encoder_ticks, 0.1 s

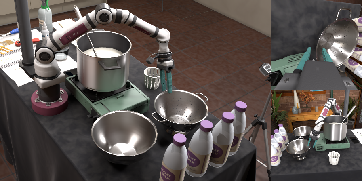R joints 30 49 69 -42 67 -26, 424 -339 134, -7 -36 -93, -16 -92 36, 40. Camera -521 -1207 1044, 53 61 -59, 79 -61 7
2388,2605,2831,1565,2814,1751,40

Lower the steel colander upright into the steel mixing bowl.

2397,2627,2834,1568,2781,1766,40
